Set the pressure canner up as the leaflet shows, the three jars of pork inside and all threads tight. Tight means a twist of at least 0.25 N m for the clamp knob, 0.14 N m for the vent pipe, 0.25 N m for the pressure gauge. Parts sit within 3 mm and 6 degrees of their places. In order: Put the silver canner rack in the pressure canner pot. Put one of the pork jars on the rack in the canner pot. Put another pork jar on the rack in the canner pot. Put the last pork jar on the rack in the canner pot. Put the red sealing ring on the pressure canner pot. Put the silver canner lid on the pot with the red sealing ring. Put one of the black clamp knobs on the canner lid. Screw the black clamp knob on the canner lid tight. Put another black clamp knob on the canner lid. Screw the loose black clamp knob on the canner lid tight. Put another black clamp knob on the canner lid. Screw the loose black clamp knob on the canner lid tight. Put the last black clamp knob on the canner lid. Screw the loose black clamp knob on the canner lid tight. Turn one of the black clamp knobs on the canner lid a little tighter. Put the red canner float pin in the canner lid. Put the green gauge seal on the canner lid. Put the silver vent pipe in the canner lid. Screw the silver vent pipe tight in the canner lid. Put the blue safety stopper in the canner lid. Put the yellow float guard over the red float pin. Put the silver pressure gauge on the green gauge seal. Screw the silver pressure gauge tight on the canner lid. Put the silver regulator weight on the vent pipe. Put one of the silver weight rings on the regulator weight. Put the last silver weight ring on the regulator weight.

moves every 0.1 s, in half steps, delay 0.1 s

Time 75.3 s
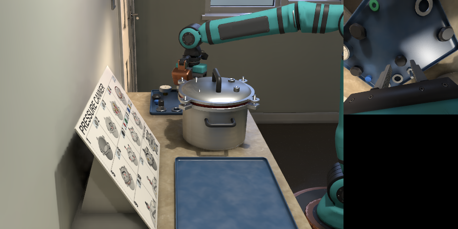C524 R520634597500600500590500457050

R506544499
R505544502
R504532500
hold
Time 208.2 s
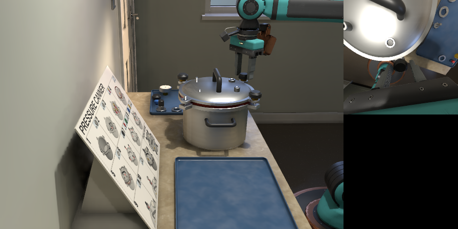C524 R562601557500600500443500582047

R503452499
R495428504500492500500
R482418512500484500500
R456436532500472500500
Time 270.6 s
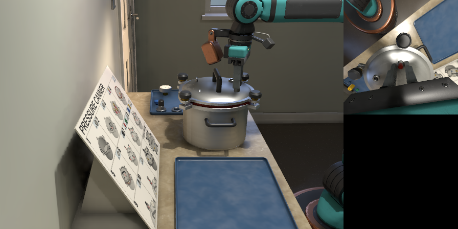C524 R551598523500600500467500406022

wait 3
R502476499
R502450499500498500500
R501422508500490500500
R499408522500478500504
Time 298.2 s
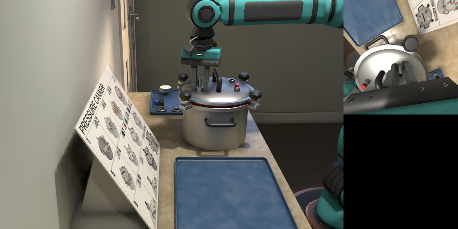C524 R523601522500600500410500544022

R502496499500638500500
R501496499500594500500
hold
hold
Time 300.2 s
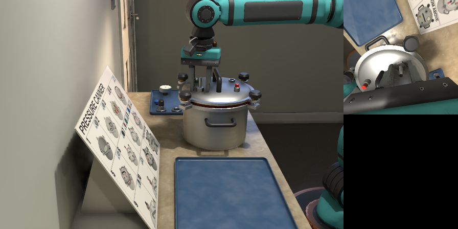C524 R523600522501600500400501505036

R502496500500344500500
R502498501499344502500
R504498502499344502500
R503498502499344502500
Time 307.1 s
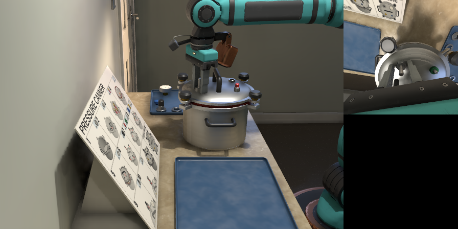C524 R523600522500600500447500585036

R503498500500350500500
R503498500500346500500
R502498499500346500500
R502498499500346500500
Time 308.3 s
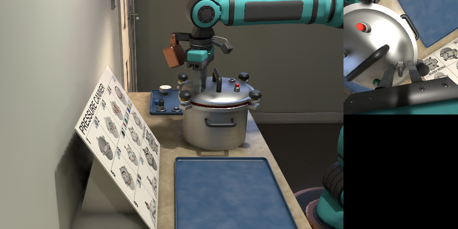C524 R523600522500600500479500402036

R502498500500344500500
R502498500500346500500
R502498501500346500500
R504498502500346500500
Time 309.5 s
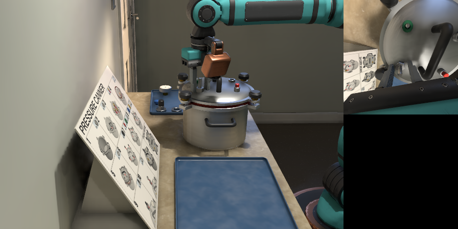C524 R523600522500600500580500559036

R502498501500454500500
hold
hold
hold
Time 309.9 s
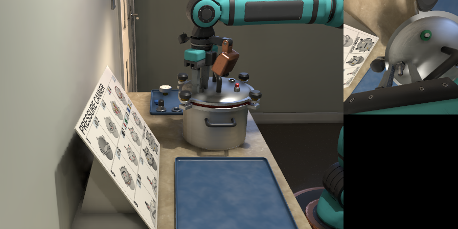C524 R523600522500600500560500580036

hold
R503498500500500500464
hold
hold
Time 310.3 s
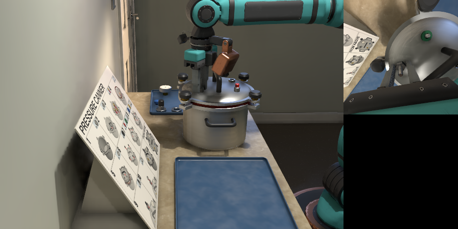C524 R523600522500600500560500580022

hold
R503498500500524500500
R503498500500566500500
R503498500500610500500
R503498500500638500500
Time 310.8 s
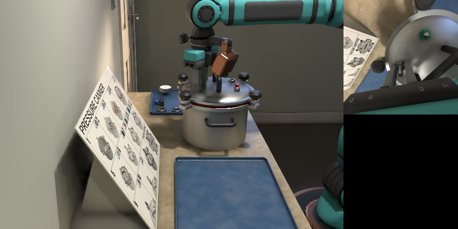C524 R523600522500600500572500569022

R503498500500650500500
R503498499500654500500
R504498501500654500500
R504498500500656500500
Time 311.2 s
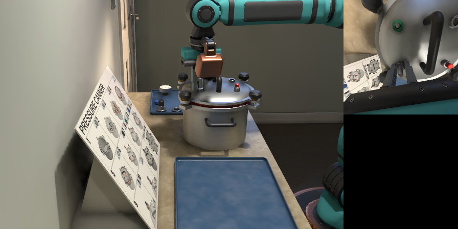C524 R523600522500600500600500501022

R504498502500656500500
R504498501500656500500
R505498502500656500500
R504498502500656500500
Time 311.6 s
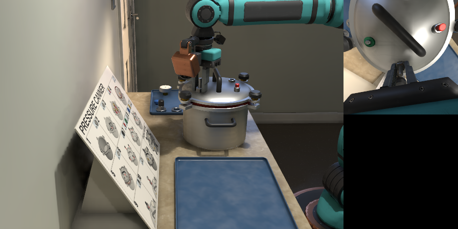C524 R523600522500600500570500429022

R504498501500656500500
R506498501500656500500
R506498502500656500500
R506498500500656500500
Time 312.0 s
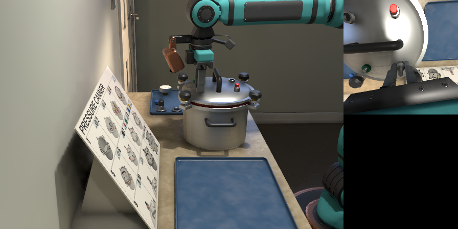C524 R523600522500600500497500400022

R506498499500656500500
R506498500500656500500
R504496500500656500500
R504496499500656500500
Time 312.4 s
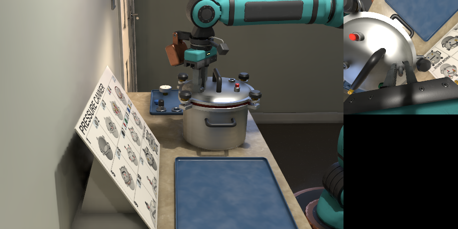C524 R523601522499600500426499433022

R506496499500656500500
R504496500500656500500
R504496499500656500500
R504496498500656500500
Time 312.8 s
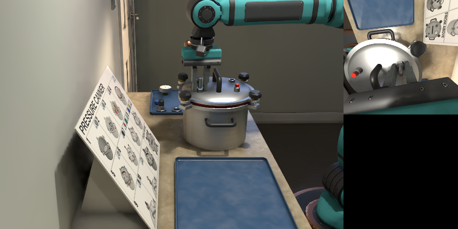C524 R523601522499600500400499507022

R504496499500656500500
R504496499500656500500
R504496500500632500500
R503496500499590499500
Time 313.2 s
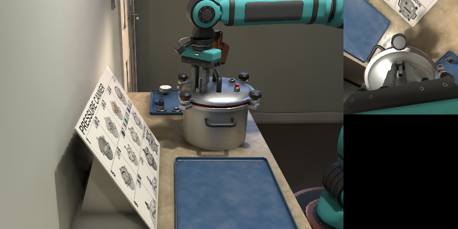C524 R523601522500600501436499577022

hold
hold
hold
hold
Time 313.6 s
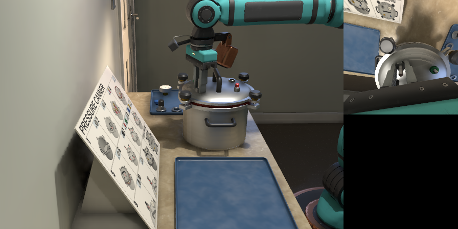C524 R523601522500600500460500592022

hold
R503496499500500500515
R503496499500500500514
hold
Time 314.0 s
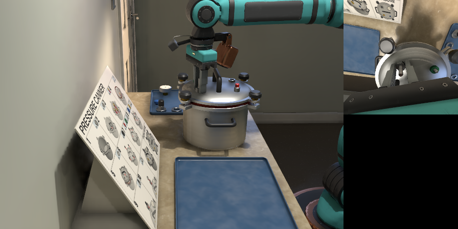C524 R523600522500600500461500592037

hold
R502498501500478500500
R502498501500438500500
R502498501500398500500
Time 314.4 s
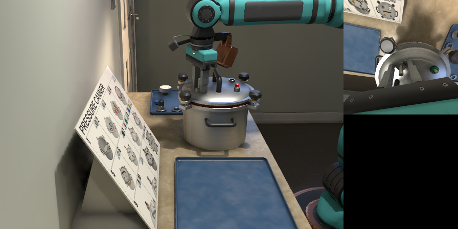C524 R523600522500600501453500588036

R502498501500370500500
R503498500500358500500
R503498500500354500500
R502498499500354500500
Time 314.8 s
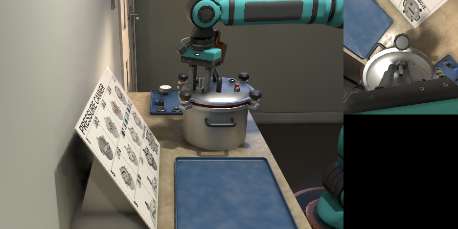C524 R523600522500600501408500538036

R503498501500354500500
R502498502500352500500
R502498502500352500500
R502498500500352500500
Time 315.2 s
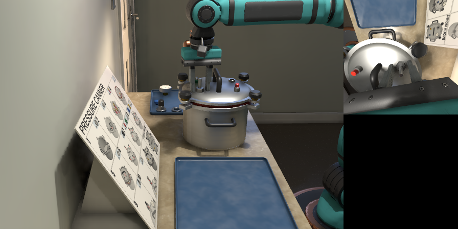C524 R523600522500600501407500464036

R503498499500354500500
R503498499500354500500
R503496500500354500500
R503496500498352501500
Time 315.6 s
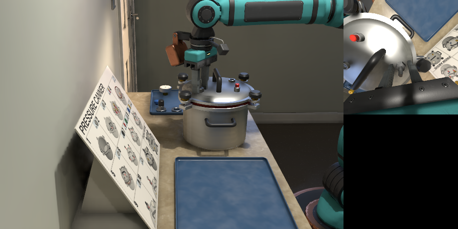C524 R523600522500600501457501410036

R503496501498352501500
R502498501498352501500
R502498502500354500500
R502498500500354500500
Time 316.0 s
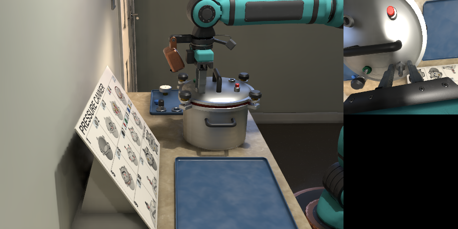C524 R523600522500600500531500405036

R502498501500354500500
R501498498500352500500
R500500500500352500500
R500500500500374500500
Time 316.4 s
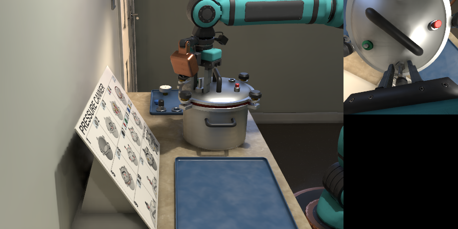C524 R523600522500600500588500453036

R501498502500416500500
R503498501
hold
R502498500
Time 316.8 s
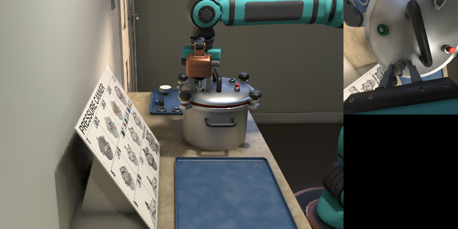C524 R523601522500600500599500487036

hold
hold
R502498500500500500464
hold
hold
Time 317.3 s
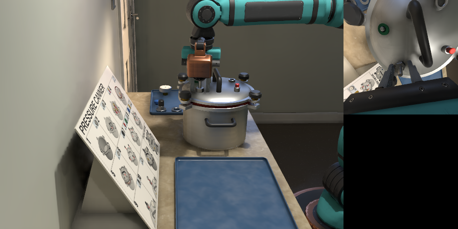C524 R523601522500600500599500488023

hold
R504498501500524500500
R504498501500566500500
R504498501500608500500
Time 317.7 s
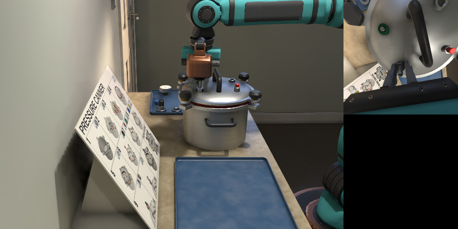C524 R523601522500600500599500484022

R502496502500636500500
R503496501500648500500
R504496502500654500500
R504496502500656500500
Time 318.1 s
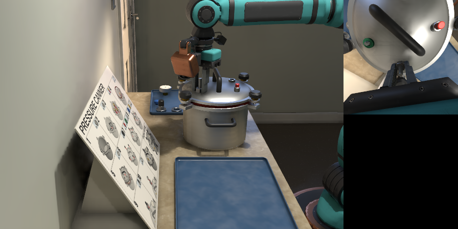C524 R523601522500600500568500426022

R504496501500656500500
R504496502500656500500
R504496501500656500500
R504494500500656500500
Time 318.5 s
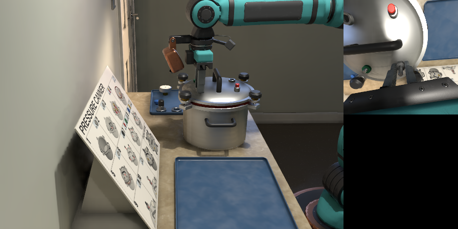C524 R523601522500600500494500400022

R504494499500656500500
R504494500500644500500
R504496500500624500500
R506496500500604500500
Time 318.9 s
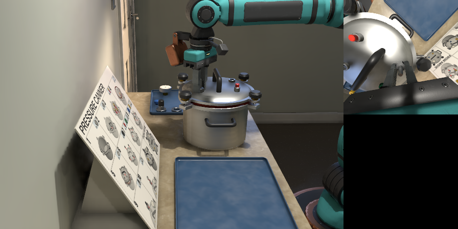C524 R523601522500600500426500433022

R506496499500592500500
R505496499500586500500
R504494500500584500500
R504494499500570500500
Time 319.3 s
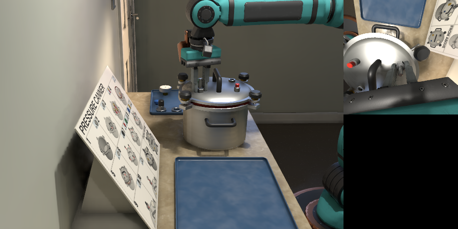C524 R523601522500600500403500475022

R504494499500548500500
hold
hold
hold
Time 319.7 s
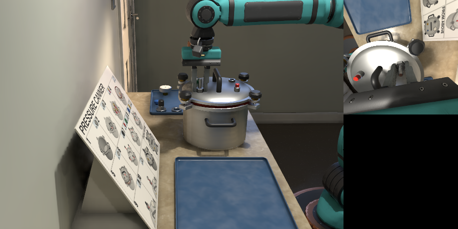C524 R523601522500600500400500498022

hold
hold
R504494500500504500515
R504494500500504500514
hold
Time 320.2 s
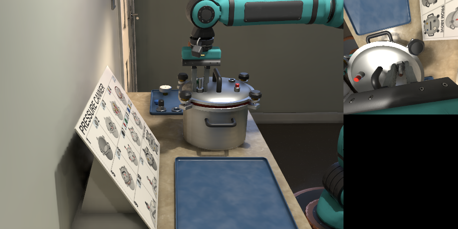C524 R523600522500600500400500499036

hold
R500500500
hold
hold
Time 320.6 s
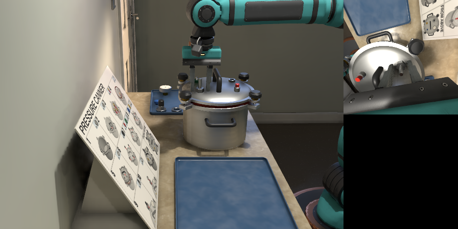C524 R523600522500600500400500501036

R502476500
R502452500
R502420502500498500500
R498400506500494500500
R492396520500482500500
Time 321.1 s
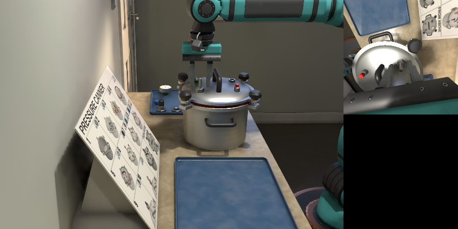C524 R523594522500600500400500500036

R482404538500472500500
R471432565500460500500
R459462590500454500500
R452496607500448500500
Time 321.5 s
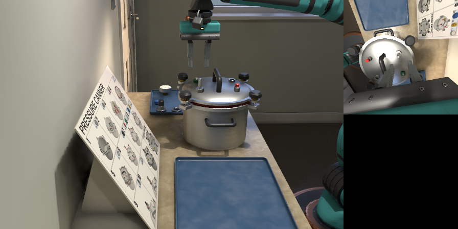C524 R520580528500600500401500486036

R449520617500446500500
R449536619500446500500
R448546618500446500500
R450552616502446501500
